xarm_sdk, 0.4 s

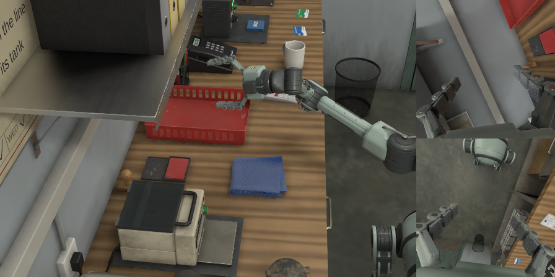R 481 28 321, 0 0 -100, 0 100 0, 116. L 127 761 339, 27 93 -26, -21 -21 -95, 116. Camera -1293 550 1256, 78 13 -61, 14 -99 -3
right.set_servo_cartesian([481.0, 28.4, 321.4, -180.0, 0.0, -180.0])
right.set_gripper_position(850)
left.set_servo_cartesian([126.7, 761.1, 338.6, -105.4, 8.1, -18.5])
left.set_gripper_position(850)

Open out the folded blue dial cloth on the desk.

right.set_servo_cartesian([480.8, 28.6, 322.1, -180.0, 0.0, -180.0])
left.set_servo_cartesian([105.5, 742.5, 234.7, -129.9, -1.0, -11.2])
